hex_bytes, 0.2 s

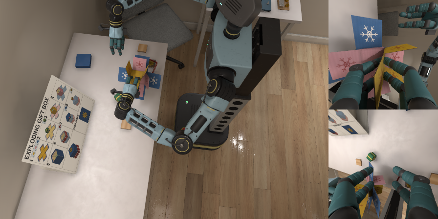R -218 1088 766, -4 91 -42, 9 42 90, 40, tips 19 -28 131, 19 28 131, -19 28 131, -19 -29 131. L -123 1112 604, 18 36 91, 4 -93 36, 0, tips 19 6 128, 19 -5 128, -19 -4 131, -19 6 129. Base. Camera 2118, 2 93 37, 100 -2 0

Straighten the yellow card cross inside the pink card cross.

800800800800800800A318008008008008008008008008008008008007D37EC8098CE8227F8FFF7F37EF7ED8007F380D800800800800800800800800800
